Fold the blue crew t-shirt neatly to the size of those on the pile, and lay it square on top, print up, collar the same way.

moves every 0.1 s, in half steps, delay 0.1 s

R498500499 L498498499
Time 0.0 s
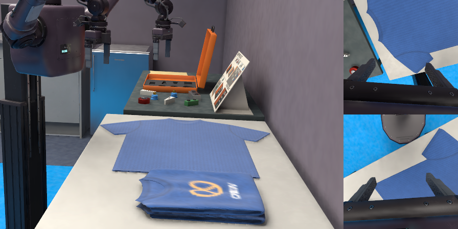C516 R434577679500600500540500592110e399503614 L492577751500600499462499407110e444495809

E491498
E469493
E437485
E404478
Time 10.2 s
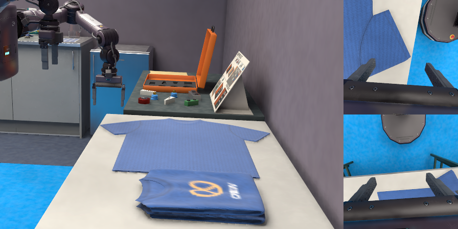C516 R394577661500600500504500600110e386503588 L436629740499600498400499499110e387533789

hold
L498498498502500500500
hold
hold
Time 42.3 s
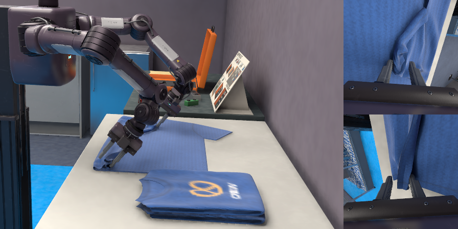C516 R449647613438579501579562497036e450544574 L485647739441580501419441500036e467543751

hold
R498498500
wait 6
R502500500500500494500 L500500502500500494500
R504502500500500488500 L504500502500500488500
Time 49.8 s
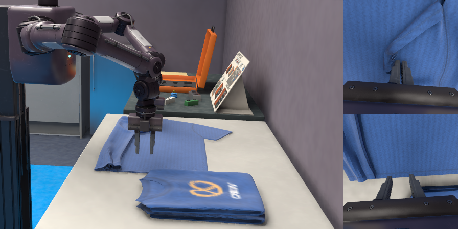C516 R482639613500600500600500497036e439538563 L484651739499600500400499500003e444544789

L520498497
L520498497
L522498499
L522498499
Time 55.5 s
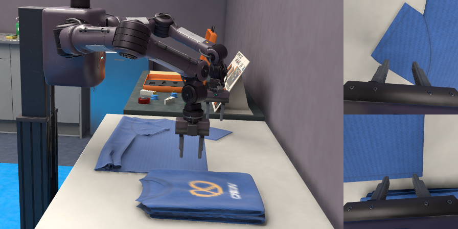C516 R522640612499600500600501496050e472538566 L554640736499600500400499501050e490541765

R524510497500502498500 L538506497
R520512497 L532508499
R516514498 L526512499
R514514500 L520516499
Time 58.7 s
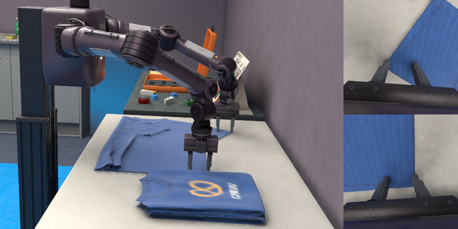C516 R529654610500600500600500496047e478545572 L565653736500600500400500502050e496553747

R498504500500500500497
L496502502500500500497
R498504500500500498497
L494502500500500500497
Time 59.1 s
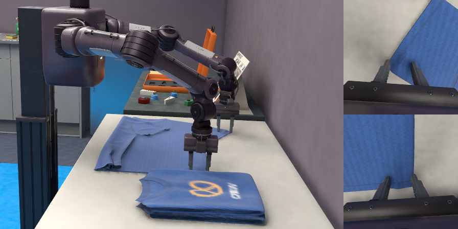C516 R529654610499600500600501495042e478546573 L565653736500600500400500502044e496553747

R498504500500500500497
L496502502500500500497
R498504500500500498497
L496502500500500500497
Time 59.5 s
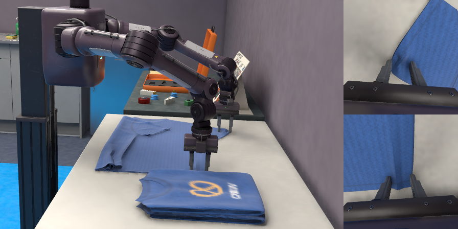C516 R529654610499600500600501495036e478546572 L565653736500600500400500502038e496553747

R498504500500500500497
L496502500500500500497
R500504498500500498497
L496502502500500500497
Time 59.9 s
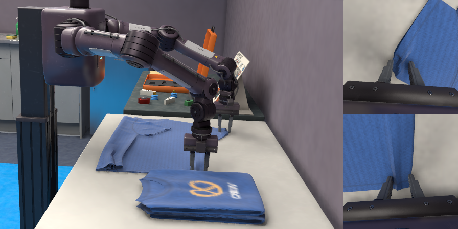C516 R529654610499600500600501495031e478546572 L565653736500600500400500502033e496553747

R498504500500500500497
L496502500500500500497
R498504500500500498497
L496502500500500500497
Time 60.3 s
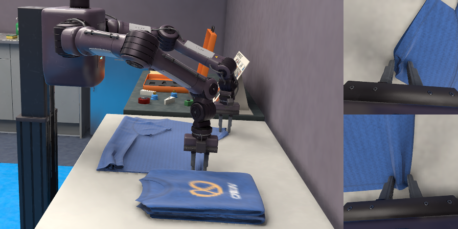C516 R529654610499600500600501495025e478546572 L565653736500600500400500502027e496554747

R498504500500500500497
L496502500500500500497
R500504500500500500497
L496502500500500500497
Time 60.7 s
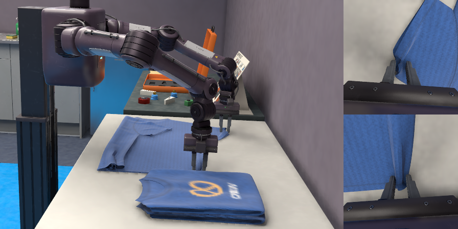C516 R529654610499600500600501495020e478546572 L565653736500600499400500502021e496554747

R498504498498500498497
L494502502502500500497
R498504500500500500497
L496502500500500500497
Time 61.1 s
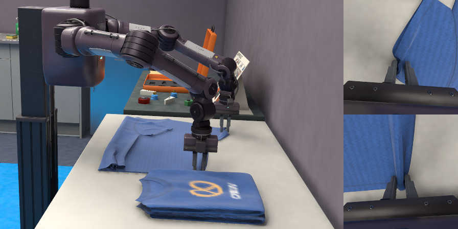C516 R529654610500600500600500495015e478546572 L565653736500600500400500502016e496553747

R498504500500500500497
L496502500500500500497
R498504500500500498497
L496502500500500500497
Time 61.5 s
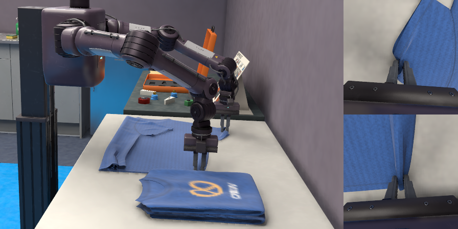C516 R529654610500600500600500495010e478546572 L565653736500600500400500502011e496554747

R498504498500500500497
L496502500500500500497
R498504500500500500497
hold
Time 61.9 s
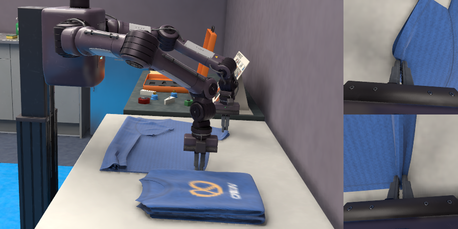C516 R529654610500600500600500495004e478546572 L565653736500600500400500502003e496554747

hold
hold
L494502500500500500507
R498504498500500500507
hold
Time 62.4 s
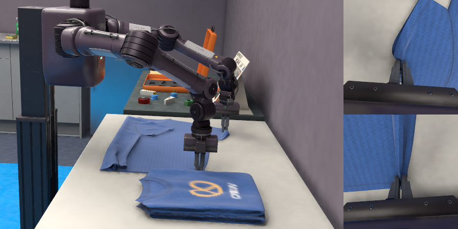C516 R529654610500600500600500495004e478546572 L565653736500600500400500502003e496553747

hold
hold
L496502502500498500507
hold
hold
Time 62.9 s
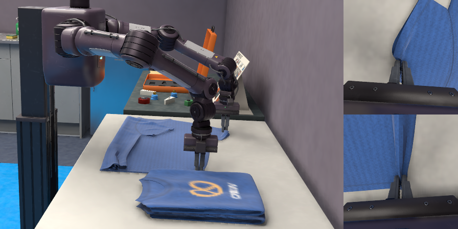C516 R529654610500600500600500495004e478546572 L565653736500600500400500502004e496553747

R498504500500500500507
hold
hold
hold
hold
R498504498500500500490 L496502500500500500490
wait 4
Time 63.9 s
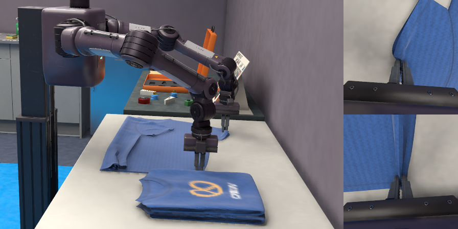C516 R529654610500600500600500495004e478546572 L565653736500600500400500502003e496553747

hold
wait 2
R498498500 L494494500
R496494500 L490486500
R496490500 L488478502
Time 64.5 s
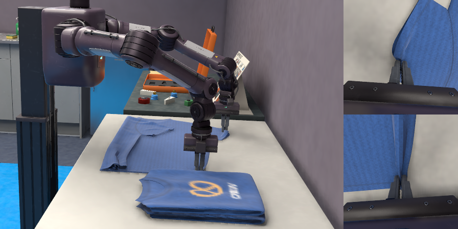C516 R529654610500600500600500495004e478545572 L565652736500600500400500502003e496553748

R494486500 L488474502
R492484500 L486472502
R492484500 L484472500
R494484500 L484470500
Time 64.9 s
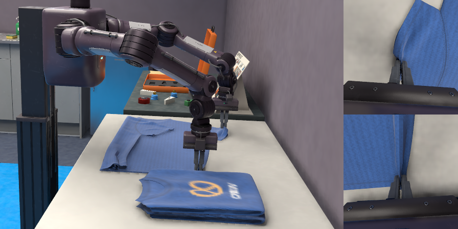C516 R528651610500600500600500495004e477544571 L563647737500600500400500502003e495548754

R494484500 L482470500e496476510
R492484500 L480466501
R492484500498500498500 L476462501
R492484500 L472458501500500498500
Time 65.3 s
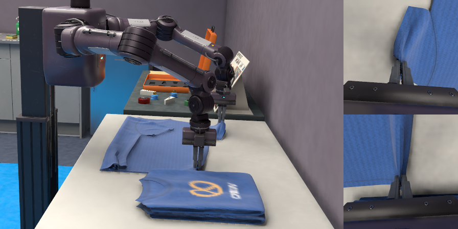C516 R527648610500600500600500495004e476543570 L560641737500600500400500502003e493543758

R490482500500500496500 L470456501
R490482500 L468454501500500498500
R488482498500500498500 L466454501500500498500
R488482500500500496500 L464458501500500496500
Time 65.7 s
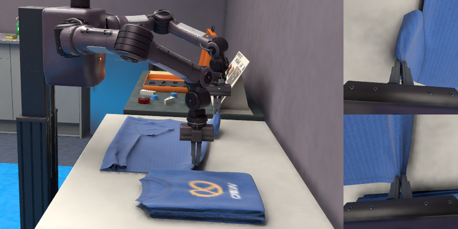C516 R525644610502600500600498495004e473541567 L553630737502600500400502502003e487536769

R490484500500500494500 L462464501500500496500
R488484500500500494500e492486494 L460466501500500496500
R486484500500500494500e492488494 L458466501500500496500
R486486500500500494500 L456470503500500496500
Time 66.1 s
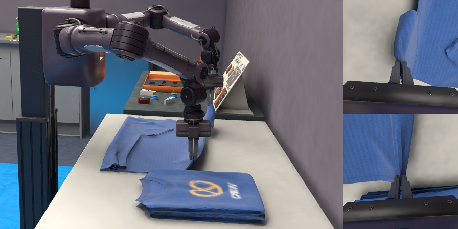C516 R523641610506600500600494495004e471539565 L546623737506600500400506502003e482533776

R486488500500500494500 L458474501500500496500e475478523
R486488500500500494500 L458480501500500496500e476472517
R486490500500498494500 L458486501500500496500e475484521
R486492500500500494500 L456492501500500496500
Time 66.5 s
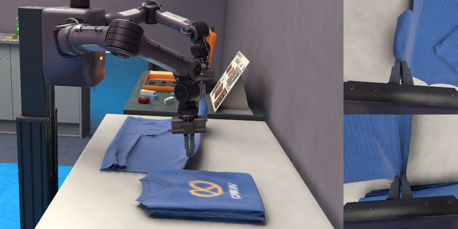C516 R520638610510599499599489495004e467538562 L537617737509600500400509502003e475528782

R486492500500500494500 L456492501500500496500
R486492500500500492500 L456492501500500496500
R486494500502500492500 L458496501500500496500
R486498500502500492500 L460498501500500494500
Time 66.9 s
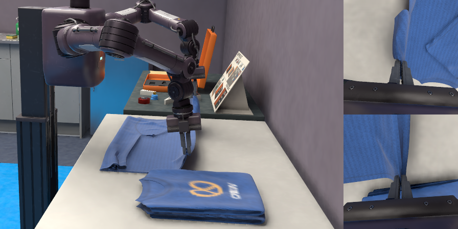C516 R517636611516599500599484495004e463538558 L526616738513599500401513502003e467529790

R486500500500500492500 L460502501500500494500
R486500500500500492500 L460506501500500494500
R488502500500500492500 L462510503500500494500
R488504500500500492500 L462512503500500494500
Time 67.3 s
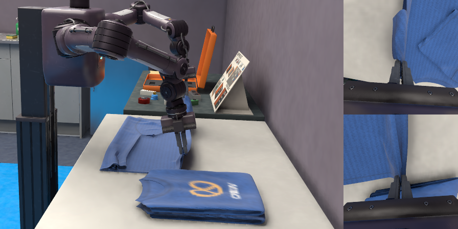C516 R515636611521598500598479495004e460539556 L519616738517599500401517502003e463531794

R488504500500500492500 L464514501500500494500
R486506500500500490500 L464516499500500494500
R488508498500500490500 L464518501500500494500
R488510498500500492500 L466520501500500492500
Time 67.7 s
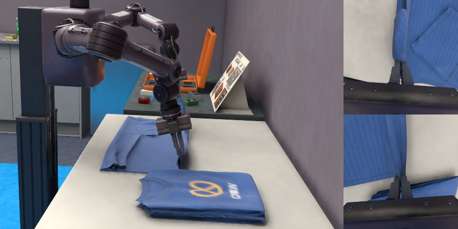C516 R513638611528596500596472495004e457540554 L511620738522598500402522502003e457534797

R490512500500500492500 L468522501500500492500
R490512500500500492500 L468524501500500494500
R490512500500500492500 L468526501500500494500
R488512500500500492500 L468528501500500492500
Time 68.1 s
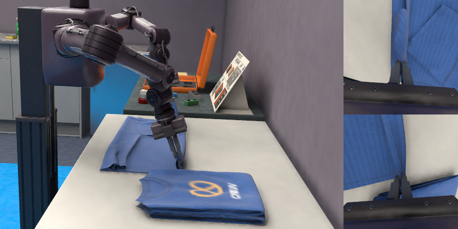C516 R511640611534594499594466495004e455542553 L504625739527596500404527502003e452538801

R488512500500500492500 L470528501500500492500
R490512500502500492500 L470530503500500492500
R490512500502500492500 L470530503500500492500
R490512498500500492500e488514494 L472530501500500494500e474522509
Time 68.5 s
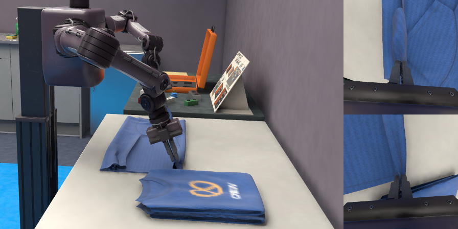C516 R509643611539592500592461495004e452544551 L498632739532595499405532502003e446543803

R490510498500500494500e486516494 L476528501500500494500e476520507
R492510500500500494500e488516494 L476528501500500494500e476516507
R492510500500500494500 L478526501500500492500e470514507
R494510500500500492500 L478526501500500492500e468514503
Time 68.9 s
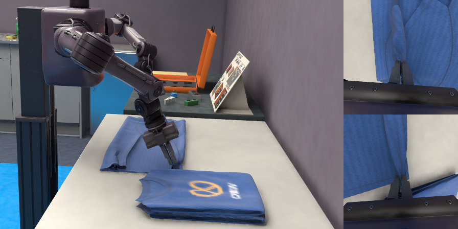C516 R507646611543590499590457495004e449547550 L492638739536593499407536502003e440547805

R494508500500500494500 L480524501500500494500e472512505
R492508498500500494500 L482522500500500494500
R494508498500500494500 L484522500500500494500
R494508500500500494500 L486520498500500494500
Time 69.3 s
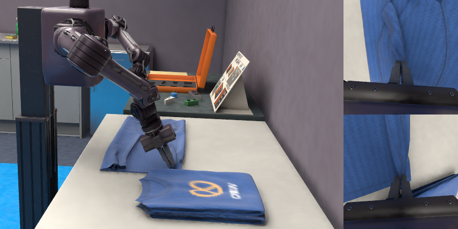C516 R506648611547588499588453495004e446549549 L488644739541591500409541502003e434549806

R496506500 L486518500
L490510502
R498500498500500498500 L496502500500500498500
hold
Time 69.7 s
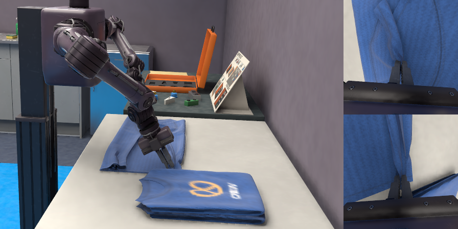C516 R506650611549587499587451496004e446550549 L486648740543590500410543502003e430550806

R498500500
hold
hold
L500500500
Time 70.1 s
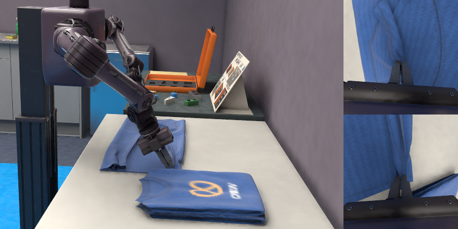C516 R505650611550587499586450495004e445550549 L486648739544590500410544502003e430550806

L502500500
hold
hold
hold
R498498500500500504524 L498498500500500502529
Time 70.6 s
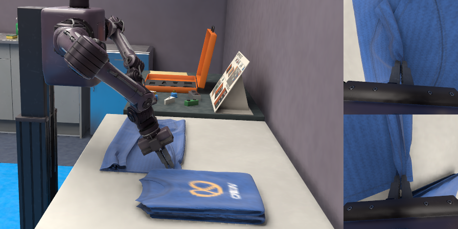C516 R506650611550587499586450495004e445550549 L486648739544590500410544502003e431550806

R498498500500500506500 L498498500500500506500
R500498500500500508500 L500500500498500508500
R498498500500500510500 L500500500498500508500
R498498502500500510500 L498500500500500508500
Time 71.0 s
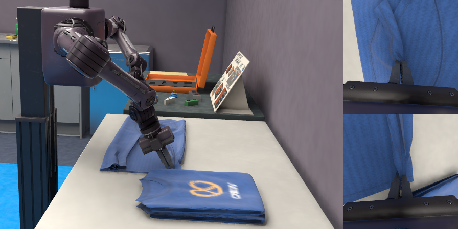C516 R505650611546589499589454496004e447549549 L486648739540592499408540502006e433550806

R498498500500500510500 L498500500500500510500
R496498498500500512500 L498500500500500510500
R496500500500500514500 L498500500500500512500
R498500500501500520500 L500500500500500518500
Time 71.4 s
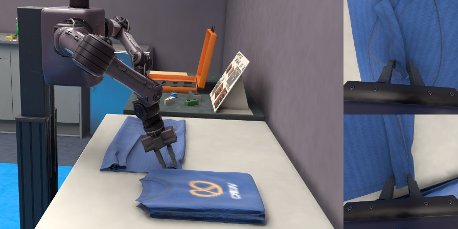C516 R505650611539592500592462495028e450548551 L486648739533594499406533502032e438550805

R498500500499500526500 L500502500501500526500
R498500500499500530500 L500502500501500528500
R498502500501500530500 L500502500501500528500
R496500500501500526500 L498502500501500526500
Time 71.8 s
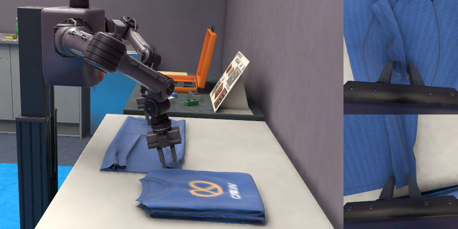C516 R505650611518598500598482495028e460546556 L487649739514599499401514502032e451549801

R494500500501500524500 L496502500501500524500
R496500500501500522500 L496502500501500522500
R498502500501500520500 L498502500500500518500
R494502500500500512500 L494502500500500512500
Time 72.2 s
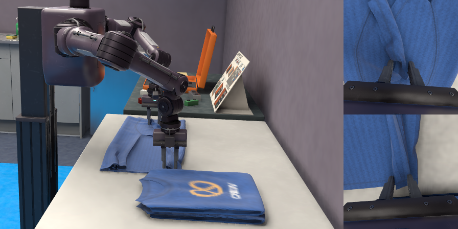C516 R504650611501600500600499495028e464546559 L486649739497600500400497502032e457549798

R490500500498500506500 L488502500500500506500
R486500500498500504500 L482500500500500504500
R486500500500500506500 L480500501500500504500
R484502500500500506500 L482500498500500504500
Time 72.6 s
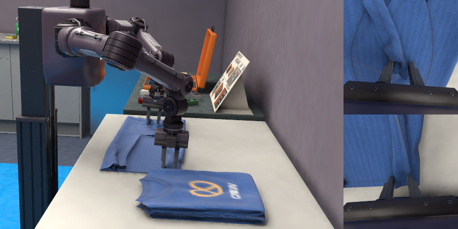C516 R502651611494600500600506495028e467546561 L484650740490600500400490502032e459550797

R486502500500500506500 L482500498500500504500
R484502500500500506500 L478500499500500504500
R484500500500500506500 L476500501500500506500
R482500500 L476500501
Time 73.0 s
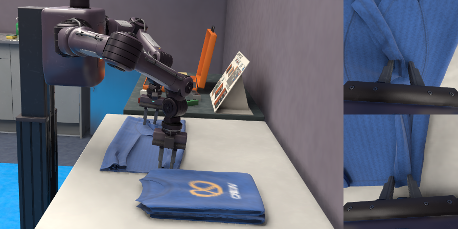C516 R500651611490599500599510495028e467547561 L480650739487599500401487501032e458550798

R482500498500500502500 L476500501500500504500
R480500499500500502500 L476498501
R482500498 L476498501500500502500
R482500498500500502500 L476500501500500504500
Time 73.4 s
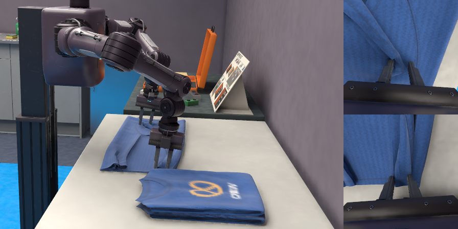C516 R496651611487599500599513495028e466547560 L476650740484599500401484502032e457550798

R482500500 L478500501
R484500500 L480500501
R484500498 L480500501
R484500498 L482498500
